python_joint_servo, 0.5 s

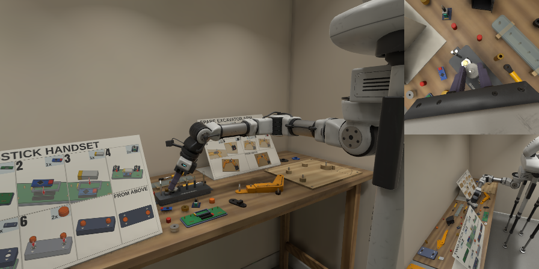R joints 13 88 -90 105 -108 65 35, 679 410 56, 25 43 -87, 87 -50 0, 27. Torso joints 617. Base. Camera -87 680 379, 87 -46 -17, -47 -88 -3
arm.servo_j([0.229, 1.544, -1.571, 1.829, -1.889, 1.140, 0.612])
arm.gripper.move(0.027)
torso.move(0.617)
base.move(0.000, 0.000, 0.000)

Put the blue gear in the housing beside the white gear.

arm.servo_j([0.271, 1.633, -1.479, 1.874, -1.817, 1.233, 0.708])
